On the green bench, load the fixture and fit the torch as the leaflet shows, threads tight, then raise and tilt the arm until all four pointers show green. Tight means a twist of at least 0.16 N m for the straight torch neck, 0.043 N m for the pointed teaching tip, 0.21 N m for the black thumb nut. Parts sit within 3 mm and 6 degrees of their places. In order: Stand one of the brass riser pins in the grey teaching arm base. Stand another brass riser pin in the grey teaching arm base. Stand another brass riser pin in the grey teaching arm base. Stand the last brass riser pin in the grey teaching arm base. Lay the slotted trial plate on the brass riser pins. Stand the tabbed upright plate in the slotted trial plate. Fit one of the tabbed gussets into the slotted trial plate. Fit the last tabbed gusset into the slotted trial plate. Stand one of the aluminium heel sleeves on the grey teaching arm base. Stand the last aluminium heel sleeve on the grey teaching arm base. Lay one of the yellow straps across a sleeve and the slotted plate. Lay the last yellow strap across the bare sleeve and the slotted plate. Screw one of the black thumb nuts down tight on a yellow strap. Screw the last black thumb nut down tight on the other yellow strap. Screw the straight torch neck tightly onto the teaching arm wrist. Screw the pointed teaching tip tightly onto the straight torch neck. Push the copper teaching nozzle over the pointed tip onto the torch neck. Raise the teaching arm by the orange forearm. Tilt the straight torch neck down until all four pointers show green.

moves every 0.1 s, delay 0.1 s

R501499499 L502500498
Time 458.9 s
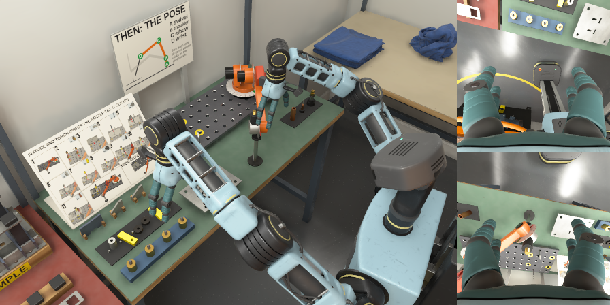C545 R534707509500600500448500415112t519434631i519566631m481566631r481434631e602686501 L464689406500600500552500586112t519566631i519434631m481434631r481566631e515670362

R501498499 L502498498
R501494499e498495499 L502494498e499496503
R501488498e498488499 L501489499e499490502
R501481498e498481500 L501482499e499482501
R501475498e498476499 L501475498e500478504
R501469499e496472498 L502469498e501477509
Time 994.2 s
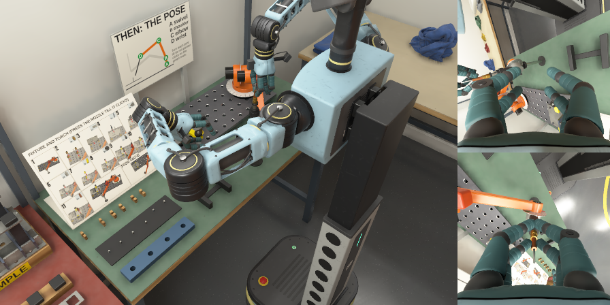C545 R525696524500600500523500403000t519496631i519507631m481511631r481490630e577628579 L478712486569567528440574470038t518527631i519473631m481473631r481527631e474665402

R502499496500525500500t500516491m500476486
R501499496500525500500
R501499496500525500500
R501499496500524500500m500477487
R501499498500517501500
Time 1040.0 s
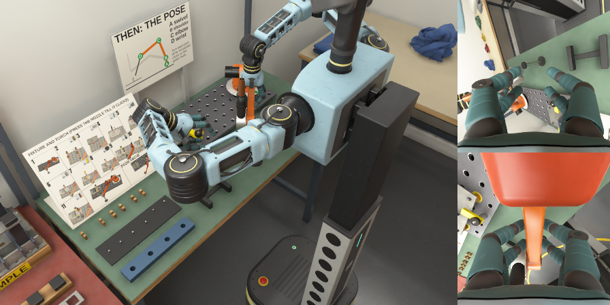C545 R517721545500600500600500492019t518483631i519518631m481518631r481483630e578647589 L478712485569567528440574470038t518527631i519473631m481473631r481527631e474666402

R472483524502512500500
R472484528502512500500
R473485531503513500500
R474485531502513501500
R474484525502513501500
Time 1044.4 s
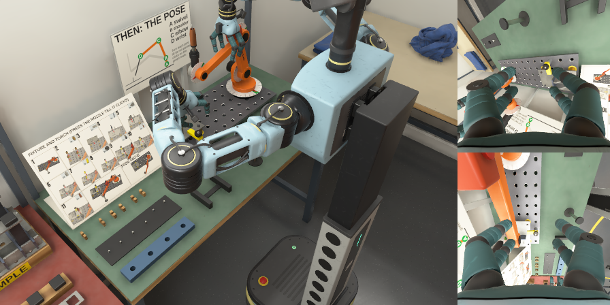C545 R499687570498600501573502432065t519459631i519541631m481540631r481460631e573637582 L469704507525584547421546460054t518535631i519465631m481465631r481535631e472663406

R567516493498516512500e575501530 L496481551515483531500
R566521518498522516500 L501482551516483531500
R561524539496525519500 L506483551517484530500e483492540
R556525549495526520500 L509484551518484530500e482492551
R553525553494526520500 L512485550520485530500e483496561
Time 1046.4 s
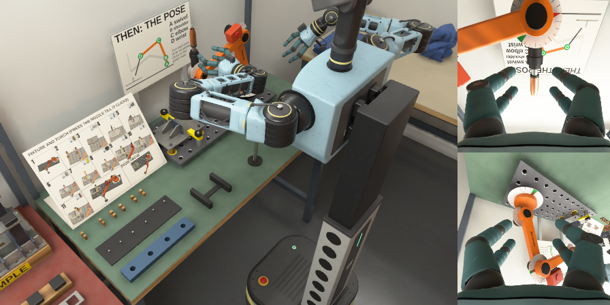C545 R559712613433574509487499401065t519459631i519541631m481541631r481460631e663674572 L479687563426500568432500426054t518535631i519465631m481465631r481536631e467667474

hold
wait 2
R499499497
R498499496 L500499497
hold
hold
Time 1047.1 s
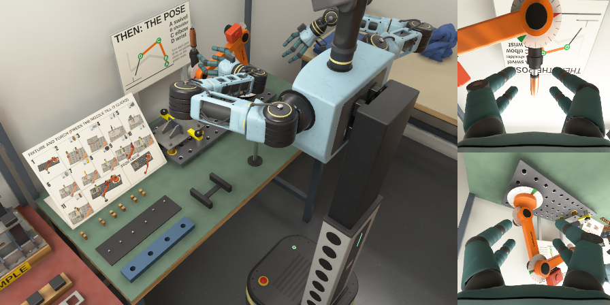C545 R559712612433574509487499401065t519459631i519541631m481541631r481460631e663674572 L479687563426500568432500426054t518535631i519465631m481465631r481536631e467667474

hold
hold
L492500505
L483500512e500497500
L476500518e500497500
L474499520e501496502
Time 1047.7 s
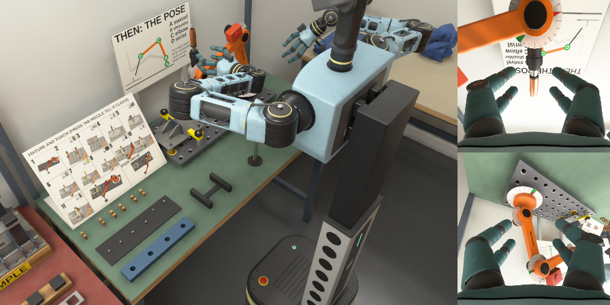C545 R559712612433574509487499401065t519459631i519541631m481541631r481460631e663674572 L477687564426500567433500426054t518535631i519465631m481465631r481536631e467667474

L475499519
L479499517500500500500
L486499510
hold
hold
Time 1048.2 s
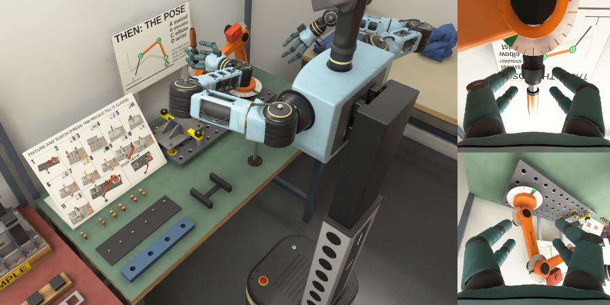C545 R558712612433574509487499401065t519459631i519541631m481541631r481460631e663674572 L467687573426500567433500426054t518535631i519465631m481465631r481536631e468666474

L500499499
hold
hold
Lt500488500i500512500m500512500r500488500
L500500498
Lt500488500i500512500m500512500r500488500
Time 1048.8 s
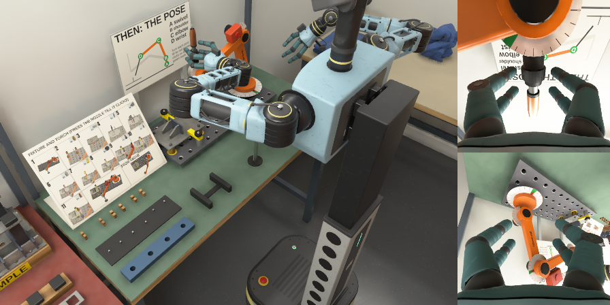C545 R558712612433574509487499401065t519459631i519541631m481541631r481460631e663674572 L467687573426500567433500426045t518530631i519469631m481469631r481531631e468666474

Lt500489500i500512500m500513500r500487500
Lt500497501i500499500m500512500r500488500
Lt500492497i500515495m500513495r500487495
Lt500482492i500530487m500524488r500477488
Lt500474487i500540478m500533479r500469480
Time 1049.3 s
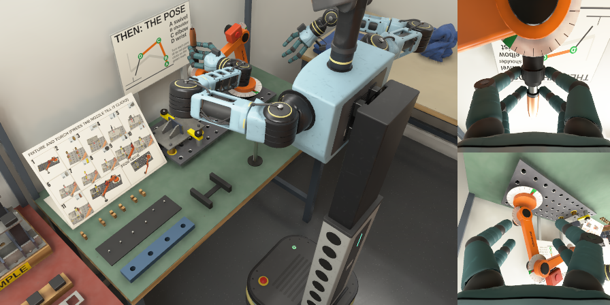C545 R558712612433574509487499401065t519459631i519541631m481541631r481460631e663674572 L467687573426500567433500426031t518523631i519475631m481482631r481516631e468666474

L499499497501500499500i500539479m500532481r500470482
L499499495503500497500t500476489i500538480m500531482r500472483
L497499493506500494500r500472484
L494500490510500491500r500473485
L490501486514500487500
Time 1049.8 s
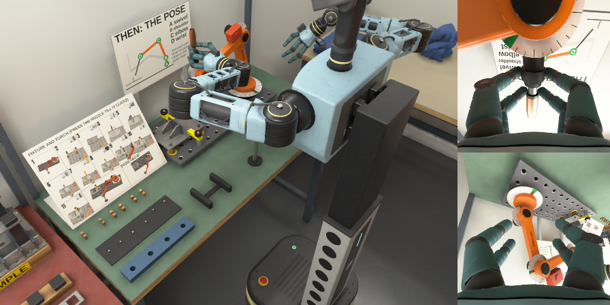C545 R559712613433574509487499401065t519459631i519541631m481541631r481460631e663674572 L466688573426500568433505426029t518522630i519476631m481482630r481514629e467667473

L487502483518499484500
L484505480522499480500e493514479
L484507480525499478500e494516478
L483511479527500476500e494517474
L483515479529500473500
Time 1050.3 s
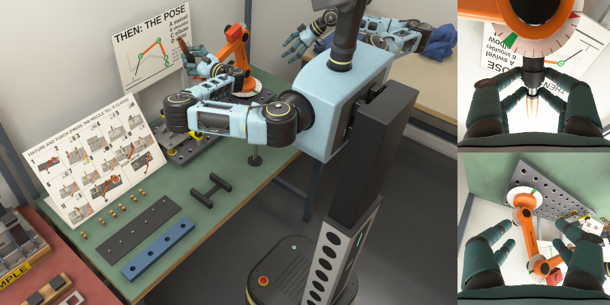C545 R559712612433574509487499401065t519459631i519541631m481541631r481460631e663674572 L461690567426500567439543433029t518521630i519477631m481482630r481514629e464672466

L483520479532500471500
L483524479533499470500
L486528482535500468500e503528478
L488531484536500468500i500538479r500474486e505527481
L492534488537500467500e507527486
